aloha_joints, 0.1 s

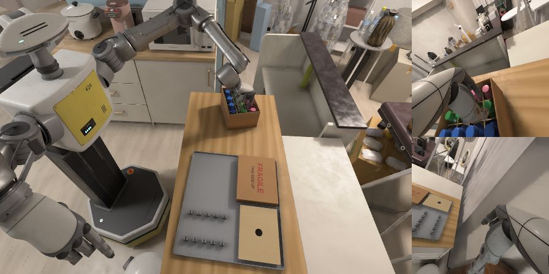R joints 83 107 -47 110 -84 86 -140, 475 -407 430, 0 0 -100, 98 -20 0, 71, tips 9 -10 133, 17 108 136, 6 47 81, -11 43 72. L joints 100 69 -110 91 -110 64 -86, 679 374 141, 0 -1 -100, -73 -68 0, 17, tips 15 -27 134, 16 -74 135, 7 -47 80, -11 -43 71. Torso joints 735. Base. Camera 736 -447 900, -19 59 -78, 95 30 0
[1.738, 1.205, -1.915, 1.593, -1.922, 1.115, -1.507, 0.16, 0.015, -0.027, 0.134, 0.016, -0.074, 0.135, 0.007, -0.047, 0.080, -0.011, -0.043, 0.071, 1.440, 1.863, -0.827, 1.926, -1.473, 1.504, -2.443, 0.69, 0.009, -0.010, 0.133, 0.017, 0.108, 0.136, 0.006, 0.047, 0.081, -0.011, 0.043, 0.072, 0.735, 0.000, 0.000, 0.000]

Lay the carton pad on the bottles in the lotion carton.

[1.768, 1.222, -1.903, 1.590, -1.890, 1.141, -1.548, 0.16, 0.015, -0.028, 0.134, 0.016, -0.074, 0.135, 0.007, -0.047, 0.080, -0.011, -0.043, 0.071, 1.440, 1.860, -0.827, 1.925, -1.474, 1.505, -2.443, 0.69, 0.009, -0.010, 0.133, 0.017, 0.112, 0.134, 0.006, 0.047, 0.081, -0.011, 0.043, 0.072, 0.734, 0.000, 0.000, -0.001]
